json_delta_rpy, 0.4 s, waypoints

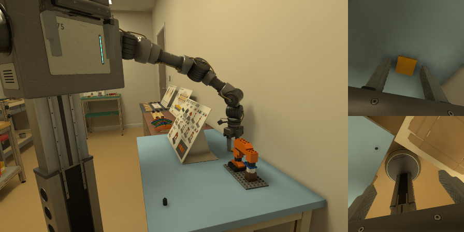R 364 -132 486, 0 0 -100, 0 -100 0, 110. L 479 604 18, 0 0 -100, 41 91 0, 52. Camera 739 -378 439, -53 81 -23, 84 54 -3

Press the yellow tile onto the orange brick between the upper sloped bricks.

{"right": {"position": {"x": -0.7, "y": -0.4, "z": 0.1}}, "left": {"position": {"x": -0.6, "y": -0.1, "z": -4.9}, "rotation": {"roll": 0.1, "pitch": -0.2, "yaw": 0.0}}}
